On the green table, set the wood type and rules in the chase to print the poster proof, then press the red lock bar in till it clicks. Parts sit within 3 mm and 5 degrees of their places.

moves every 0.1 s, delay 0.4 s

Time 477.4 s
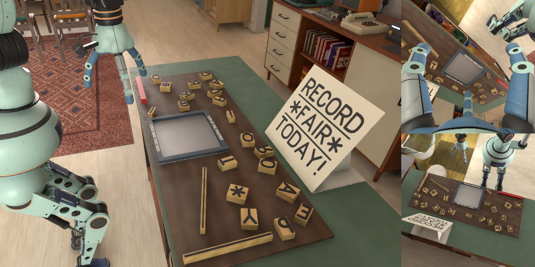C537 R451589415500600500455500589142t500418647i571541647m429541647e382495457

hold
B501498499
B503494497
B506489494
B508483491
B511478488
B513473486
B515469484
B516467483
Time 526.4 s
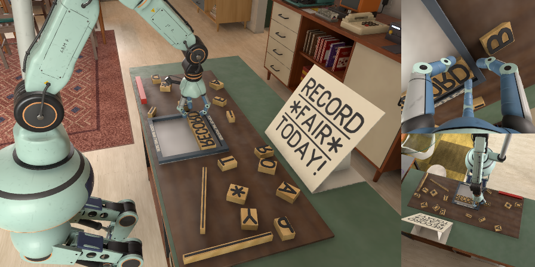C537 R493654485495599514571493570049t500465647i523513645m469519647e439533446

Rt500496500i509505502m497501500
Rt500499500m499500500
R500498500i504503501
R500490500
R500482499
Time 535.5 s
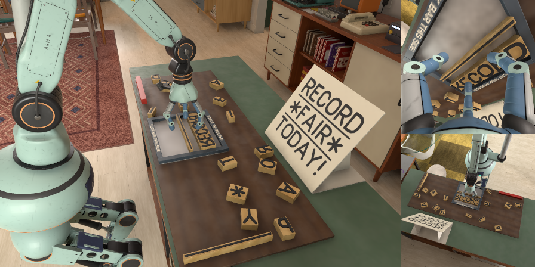C537 R488647457506600493580500560089t500447647i545526647m455526647e426524438

R501520500501493498500
R503519501
R509508502
R512502504
R513500504
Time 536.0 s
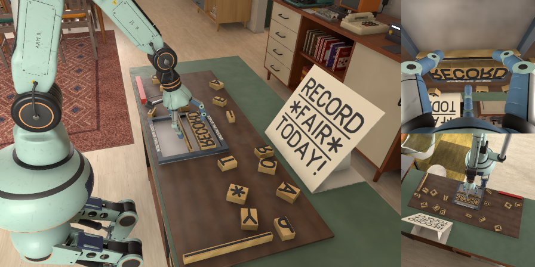C537 R489649457524597506524488596100t500442647i550529647m450529646e420522435

R514500504
R514500504
R514500505
R514500505
R512500503
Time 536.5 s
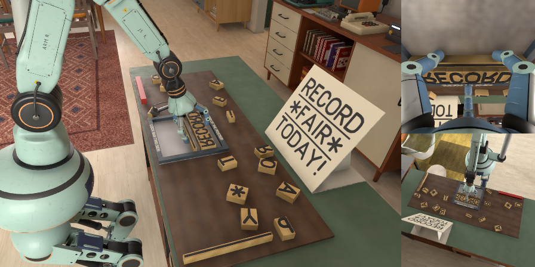C537 R493654458525597507522487597100t500442647i550529647m450529646e427525437

R510500503
R506500502
hold
hold
R499498499
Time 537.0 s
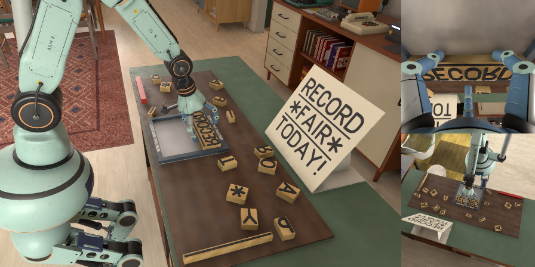C537 R501654460524597507522487597100t500442647i550529647m450529646e432527438

R497495499
R497487499i499501500
R499480498500501500500
R503477492499504501500
R508477482499508502500t500506500i495497500m505496500
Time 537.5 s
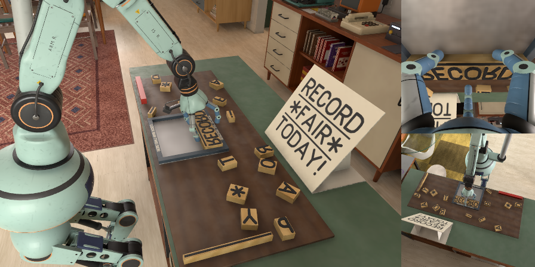C537 R502654461525597508522487597100t500442647i551529646m450529646e431527438

R514483468500515504500t500512500i489494500m511493500
R519489455500522505500i489494500
R522496447499526506500t500507500i496497500m505497500
R523501444499527506500t500504500i496497500m504498500
R524503442500528506500t500502500i497498500m504498500
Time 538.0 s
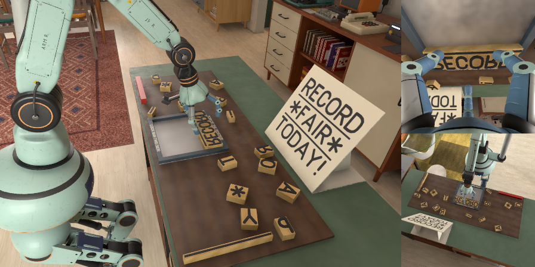C537 R503644457524597505528488595098t500443647i550529646m451529646e426524436

R524503441501528506500t500506499i490494499m510495499
R524505442502528506500t500503500i497498500m503498500
R524507441502528506500t500499500i501500500m498501500
R523509444502527505500t500498500
R520511450502524504500t500498500
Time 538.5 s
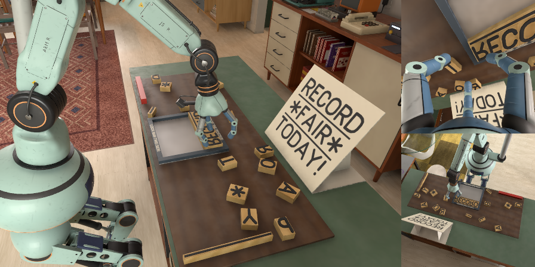C537 R515642425512599497573493568073t500455647i539522646m462522646e438530429

R515512462502518502500i501501500
R510511475501512501500
R504506489
R502502497500502500500
R500500500
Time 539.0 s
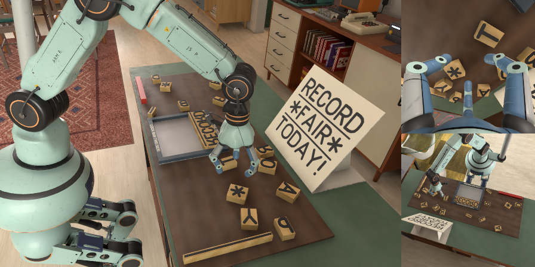C537 R526646396501600499597500525071t500456647i538521646m462522646e454542417

hold
hold
hold
R500509500
R499517500t500503500i497499500m503498500
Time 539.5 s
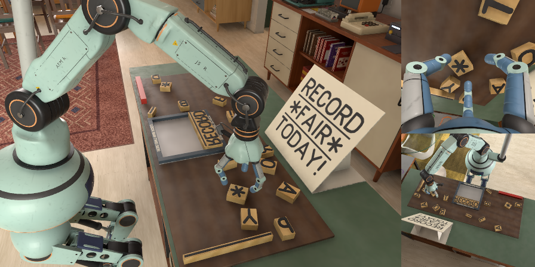C537 R528648391500600500598500518072t500456647i538522646m462522646e455544415

R500517500t500504500i496498500m504497500
R500512500t500504500m504498500
R500506500t500512500i490494500m510494500
Rt500512500i490494500m510494500
Rt500505500i496498500m504498500
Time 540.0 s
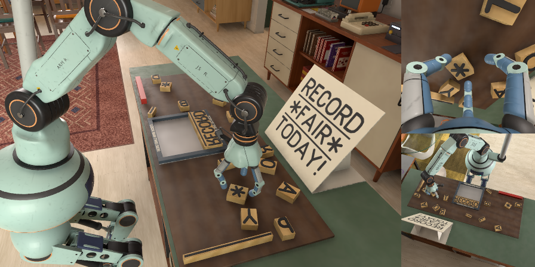C537 R528654391500600500598500518068t500458647i536521646m464521646e457546415

Rt500501499i499499499m503497499
Rt500502498i499499499m505495498
R500499500t500503498
R500490500t500508498i494497499m508493498
R499481501500499500500i495497499
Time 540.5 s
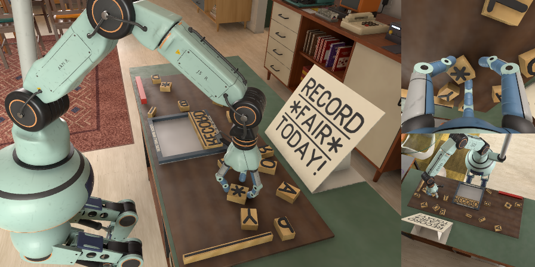C537 R528655391500600500598500518053t500465647i528516646m469519647e458546415

R494476507500497500500m507493498
R487476516500494500500m506492498
R478480529500490500500
R470487539500486500500
R463493546500483500500
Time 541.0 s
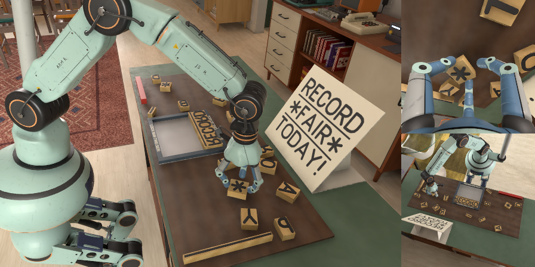C537 R527649393500600500598500520048t500466646i523513645m471520647e454543416

R460498549500481501500m506491498
R460501551500481501500
R461502550500482501500
R462505548501482501500
R465508543501484501500
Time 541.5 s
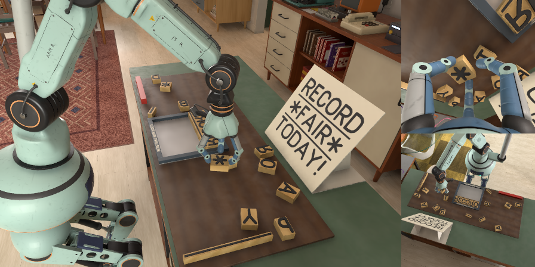C537 R510642414501600500589500545047t500466646i522513645m471520647e439530426

R474510532501488501500
R484510521501492501500m506490498
R493506510
R498502503500499500500
hold
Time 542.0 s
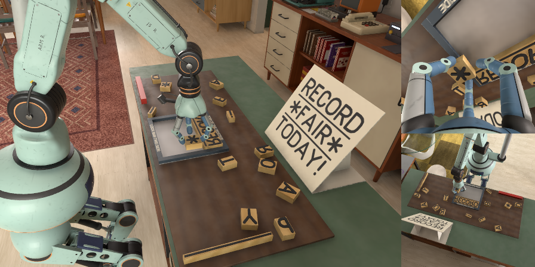C537 R491646437500600499572500570047t500466646i522513645m470519647e427524432

hold
R499506500500501499500
R498513500499502498500
R499517499
R500516498t500505499m505493498
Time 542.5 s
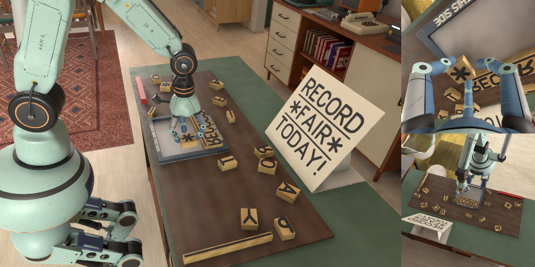C537 R490647440500600500569500572048t500465646i522513645m470519647e427524433

R501510498t500502500m502498500
R500503499t500499500i501501500m499501500
Rt500497500i503502500m497502500
Rt500495500i505503501m495502500
Rt500493499i511506501m494502499
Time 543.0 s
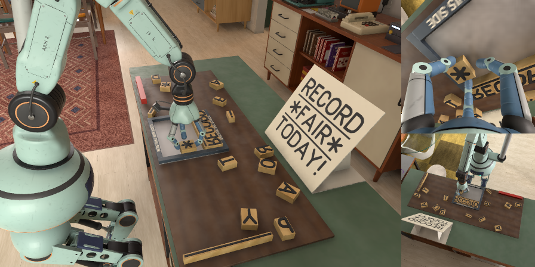C537 R489654439502600499570500571048t500465647i522513645m470519647e431526434

Rt500497500m497500500
Ri508505501
hold
Rm501499500
hold
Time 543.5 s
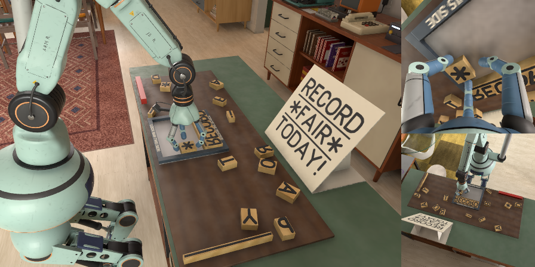C537 R489654439502600499570500571061t500459646i529517646m464522647e431526434

hold
R500491500i501500500
R501481501
R504475508500503499500
R508476517500506500500t500497500i503502500m497501500
R513483530500510501500
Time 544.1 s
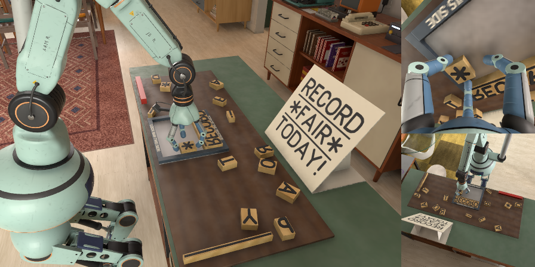C537 R489653439502600499570500571065t500459647i535520646m465521647e430526434

R519490541500513501500
R523495550501516500500
R524498553501518500500
R524500553501518500500
R524502553502517500500
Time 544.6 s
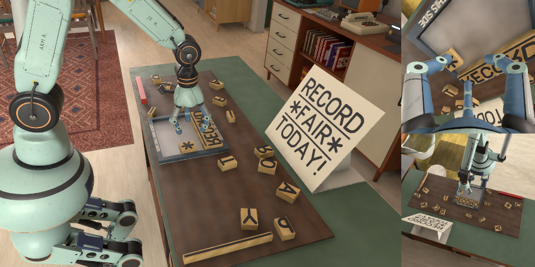C537 R494643449502600498578500562070t500457647i537522646m463521647e426524435

R524502554502518500500
R525502555501518500500
R524503553501518500500
R524505553502518499500
R523508550502517499500
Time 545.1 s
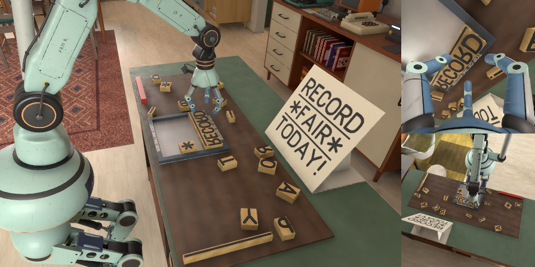C537 R508642481500600498595500530071t500456647i538522646m462521647e441535448

R521510546501515500500
R515510534501511500500
R510510522501507499500
R505506511
R502502503501501499500
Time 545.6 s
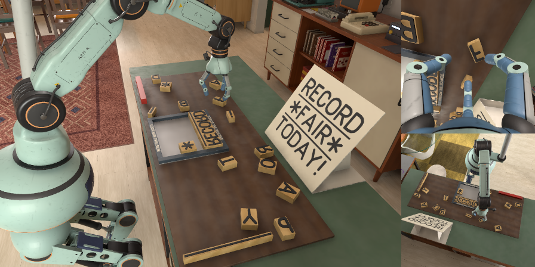C537 R521645509499600499600501498071t500456647i538522646m462521647e453552463

hold
hold
R501510500
R502519500t500501500m501500500
R502519499t500504500i495497500m506497499
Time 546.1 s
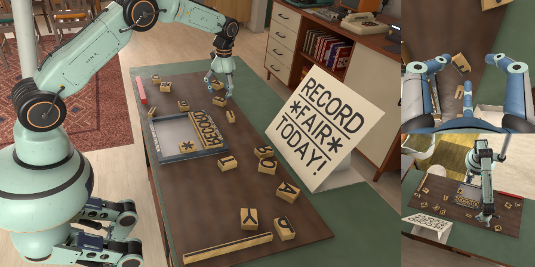C537 R523648515500600500600500492071t500456647i538522646m462521647e456558467

R501513499t500505500i496498500m505498500
R500506500t500512500i490494500m511494500
Rt500512500i490494500m510494500
Rt500502500i499499500m502499500
Rt500502498i498499499m504496498
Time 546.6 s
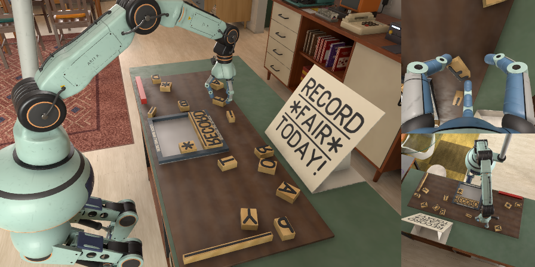C537 R524655515500600500600500492065t500459647i535520646m466520646e457561468

Rt500503498i498499499m506494497
R500499500t500508498i494496498m508493497
R500490500i495497499
R499481498m506493498
R495476492500497500500m506492498
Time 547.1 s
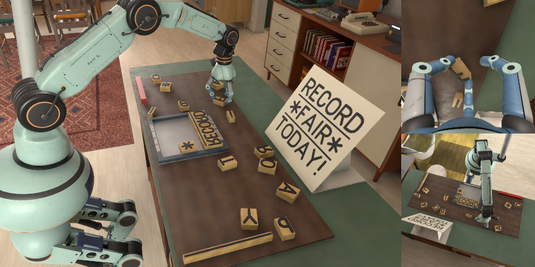C537 R524656515500600500600500492053t500464646i528516646m470519647e458561468

R490475482500493500500m505491498
R483480469500488500500
R476487457500483501500
R471492449500480501500
R469497446499479500500
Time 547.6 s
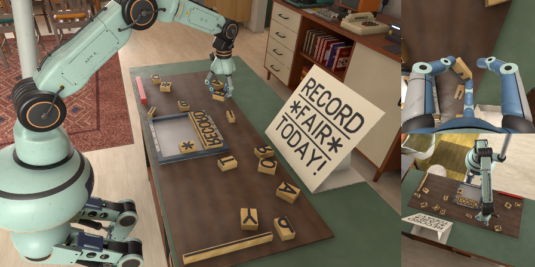C537 R522648512501600500600499495048t500465647i524514645m471520646e455557466

R469499444499479500500
R469500444499479501500
R468501443499478501500
R468502443499478501500
R470505447499479501500
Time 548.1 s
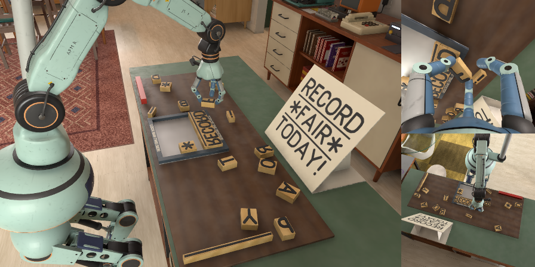C537 R507642484501600501595499532048t500465647i524513645m471519646e440534448

R474508453499481500500m505490498
R481509465499486500500
R487509477499491501500
R494506489499496501500
hold
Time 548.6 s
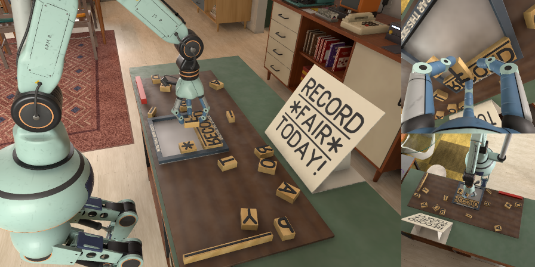C537 R490644455501600501575499566049t500465647i524513645m471519646e426524436

R500500499499500500500
hold
R500502500
R500508501499500500500
R500514501498501500500
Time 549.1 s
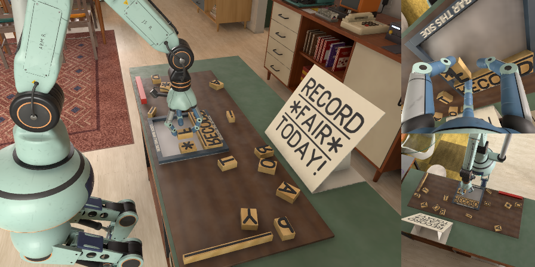C537 R487647449500600500569500572049t500465647i524513645m470518647e425524435

R501517500
R501516499t500505499m504494499
R501510498t500502500m501498500
R500503499t500499500i501501500m499500500
Rt500497500i503502500m497501500
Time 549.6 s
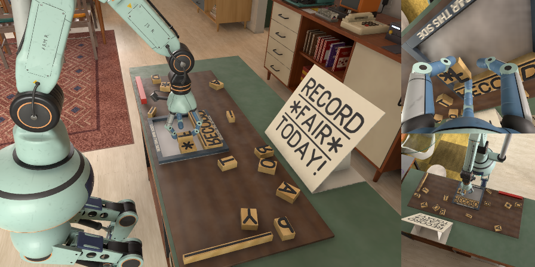C537 R487652449500600498570501572049t500465647i524513645m470518647e429525436

R500500500t500495500i505503501m496502500
Rt500494499i509505501m494502499
Rt500497499i509505501m497501499
Rt500499500i507504501m499500500
hold
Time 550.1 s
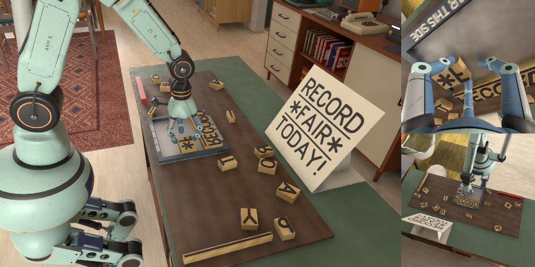C537 R487655448500600498570501572055t500462647i526515645m467520647e431526436

hold
R500491500
R501481499
R508475494500502500500
R517475488500506500500t500497500i503502500m497501500
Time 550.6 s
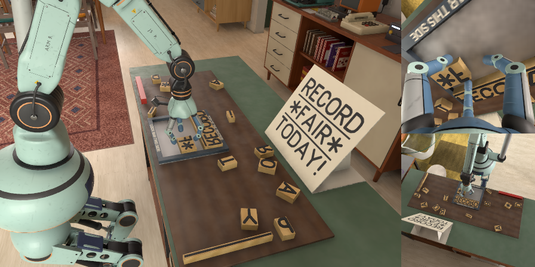C537 R487655448500600498570501572066t500459647i535520646m464521647e431526436

R531481478500512500500
R543489469500516500500
R551496464500518500500
R554500462500519500500
R555501460500520500500
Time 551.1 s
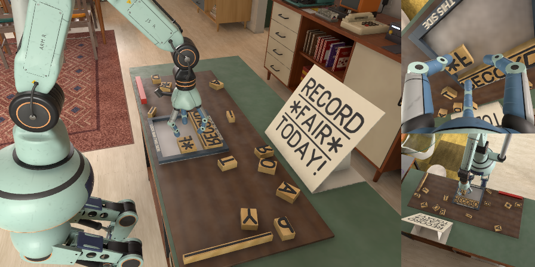C537 R494643443500600499576501565069t500457647i536521646m463521647e428525434

R555502460500520499500
R555502460500520499500
R556502460499520499500
R556503460499520499500
R555504461500520499500
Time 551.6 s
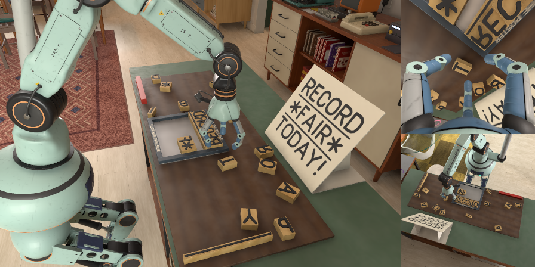C537 R523642422499600500594501534071t500456647i537522646m462522647e448537428

R550507464500518498500
R547510467500516498500
R537511475500513499500
R525512483499509499500
R514509491499505499500
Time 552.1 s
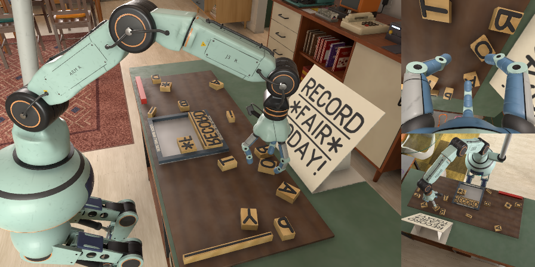C537 R552644401499600500600501497071t500456647i537522646m462522647e470561416

hold
hold
hold
hold
hold
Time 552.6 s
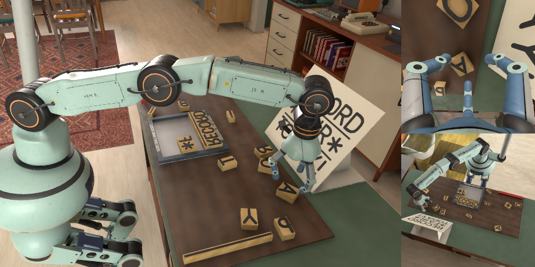C537 R564648392499600500598501483071t500456647i537522646m462522647e479585410

R501509500
R502518499t500501500m501500500
R502519499500499500500t500504499i495497499m505497499
R501512499t500505500i496498500m504498500
R500506500t500512500i490494500m511494500
Rt500511500i491494500m510494500
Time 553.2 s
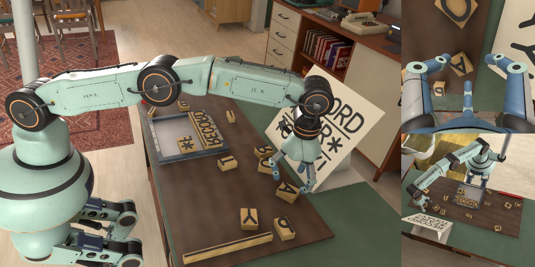C537 R564651392500600500599500483071t500456647i537522646m462522647e479586410

R500500500t500502500i499499500m502499500
Rt500502499i498499499m504496498
Rt500504498i497499499m506494497
R500498500t500507498i494497498m508493497
R500490500i495497499m506494498
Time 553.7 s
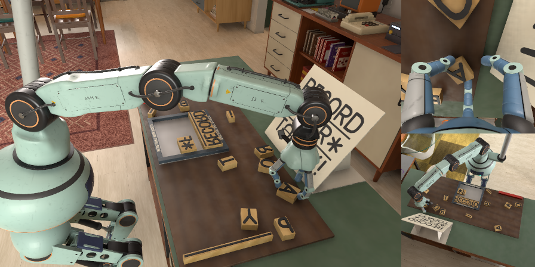C537 R565656392500600500599500484054t500465647i529517646m469519647e480587410

R499481501
R493476506500498500500m505493499
R484476513500495500500
R472480523500490500500
R461485531500486500500
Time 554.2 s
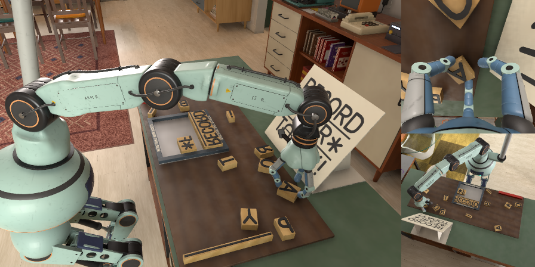C537 R565653392500600500599500484049t500465646i524514645m471519646e479585410

R454492536500485501500
R450498539500483501500m505492498
R450500540500483501500
R449500541500483501500
R450500540500483501500
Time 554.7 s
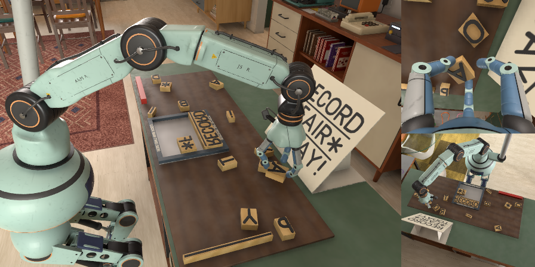C537 R551643403501600500600499501049t500465646i523513644m471519647e465554420

R449500540501482502500
R450500539501483502500
R449500541500483501500
R449501541500483501500
R450503540500482501500m504491498
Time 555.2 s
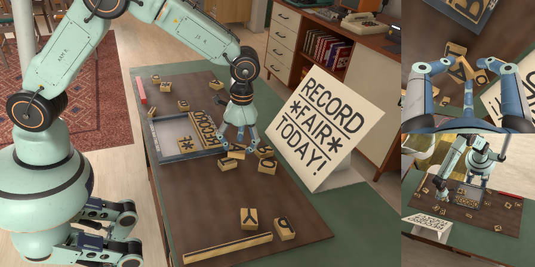C537 R524642425501600499595499532049t500465646i523513644m470519647e446535430

R454506537501484501500
R457508535501485502500
R468509526500489502500
R480509517500493501500
R491507508
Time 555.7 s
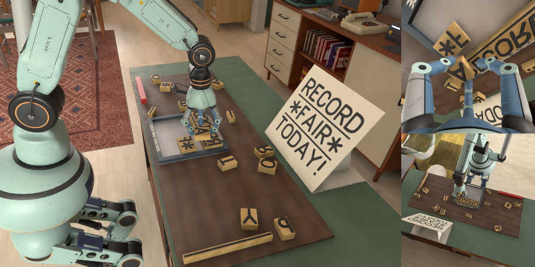C537 R497643447501600499579499561049t500465646i523513644m470518647e428525435

hold
R500500500501500501500
hold
R500500500
R500501500
